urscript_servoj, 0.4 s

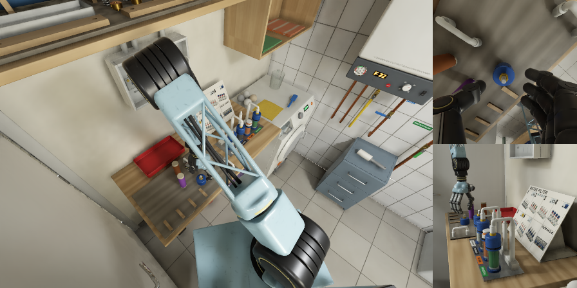R joints -37 51 -20 121 58 18 77, 552 177 115, 0 -1 -100, -33 -94 1, 71, tips 0 -48 176, 30 45 178, 0 46 178, -30 45 178. Torso joints 780. Camera 13 190 1045, 61 -12 -78, -19 -98 0
servoj([-0.6526, 0.8906, -0.3519, 2.1196, 1.0165, 0.3148, 1.3420])
rq_move(136)
set_thumb([0.000, -0.048, 0.176])
set_index([0.030, 0.045, 0.178])
set_middle([0.000, 0.046, 0.178])
set_ring([-0.030, 0.045, 0.178])
set_torso([0.780])

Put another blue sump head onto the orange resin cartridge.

servoj([-0.5580, 0.9836, -0.2333, 2.0750, 1.0719, 0.2152, 1.2761])
rq_move(137)
set_index([0.030, 0.046, 0.178])
